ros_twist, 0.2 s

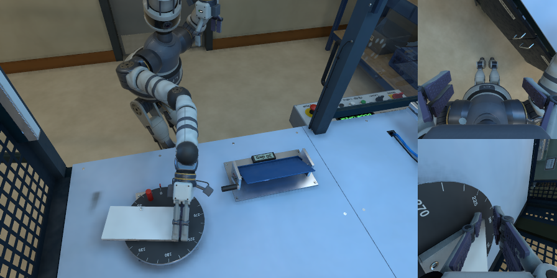R 591 -625 77, 37 -71 -60, 28 -53 80, 21. L 281 -2 308, 0 0 -100, 0 -100 0, 120. Camera 834 -853 850, -36 56 -75, 84 54 0

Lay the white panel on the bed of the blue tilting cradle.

right_twist: {linear: {x: -0.027, y: -0.074, z: 0.003}, angular: {x: 0.01, y: 0.01, z: -0.29}}
right_gripper: {position: 0.021}
left_twist: {linear: {x: 0.000, y: 0.000, z: 0.000}, angular: {x: 0.00, y: 0.00, z: 0.00}}
left_gripper: {position: 0.120}
